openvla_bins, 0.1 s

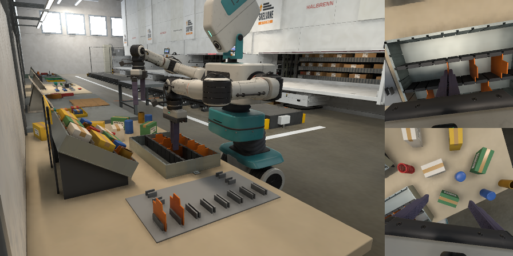R -285 -149 1446, -1 97 25, 9 -25 96, 128. L -74 80 1136, -1 97 26, -52 -22 83, 2. Base. Camera 1259, 1 -97 -25

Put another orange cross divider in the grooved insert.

128 128 128 128 128 128 255 128 128 128 128 128 128 48 128 128 128
